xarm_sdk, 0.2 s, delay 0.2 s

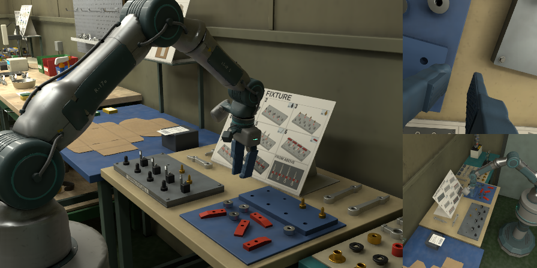R 681 112 73, 1 14 -99, 10 98 14, 24. Base. Camera -197 -820 560, 60 75 -28, 78 -63 -3
arm.set_servo_cartesian([680.9, 112.2, 72.7, 171.9, -0.1, 174.2])
arm.set_gripper_position(230)
base.move(0.0, 0.0, 0.0)

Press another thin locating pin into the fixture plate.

arm.set_servo_cartesian([702.7, 7.0, 73.9, 172.6, -0.3, 174.1])
